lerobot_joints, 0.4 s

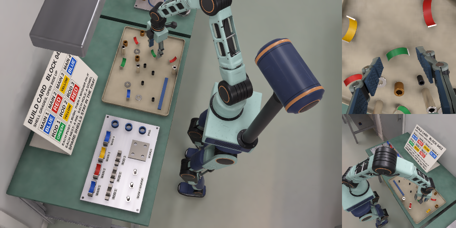R joints 50 39 17 106 -17 37 -69, 412 -291 66, 0 0 -100, -72 69 0, 66. Torso joints 430. Base. Camera 256 789 1641, 0 -43 -90, -97 -21 10
{"j1.pos": 50.5, "j2.pos": 38.8, "j3.pos": 16.8, "j4.pos": 106.4, "j5.pos": -17.3, "j6.pos": 37.4, "j7.pos": -69.5, "grip.pos": 48, "t1.pos": 429.6, "forward.pos": 0.0, "left.pos": 0.0, "turn_left.pos": 0.0}

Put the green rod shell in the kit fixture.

{"j1.pos": 50.1, "j2.pos": 39.8, "j3.pos": 16.5, "j4.pos": 106.1, "j5.pos": -17.9, "j6.pos": 36.7, "j7.pos": -69.4, "grip.pos": 43, "t1.pos": 429.6, "forward.pos": 0.0, "left.pos": -0.1, "turn_left.pos": 0.0}
